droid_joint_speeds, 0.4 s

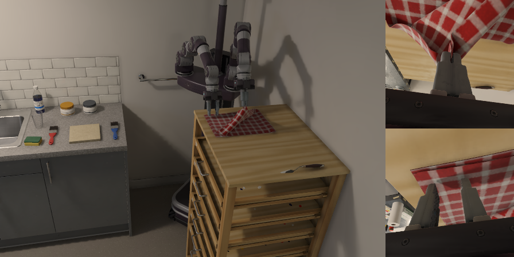R joints -49 48 0 63 -2 46 5, 470 268 404, 27 27 -92, -70 71 0, 34. L joints 29 17 -1 96 -8 43 19, 476 443 520, 33 29 -90, -67 74 -1, 3. Torso joints 981. Camera 1979 1026 1334, -74 -43 -52, -53 85 5

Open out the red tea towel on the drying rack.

[0.00, -0.01, 0.00, 0.01, 0.00, -0.01, -0.01, 0.35, 0.00, 0.00, 0.00, 0.00, 0.00, 0.00, 0.00, 0.95, 0.000]
